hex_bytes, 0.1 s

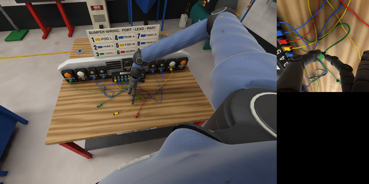R -65 820 640, -20 97 13, 0 13 -99, 65, tips 0 -17 178, 15 125 157, -15 16 178. Base. Head -30 53. Camera 1751, 0 80 60, 100 0 0

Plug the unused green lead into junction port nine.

8BB7717EC84C83D915ACB800800800800800800800800800800800800800800
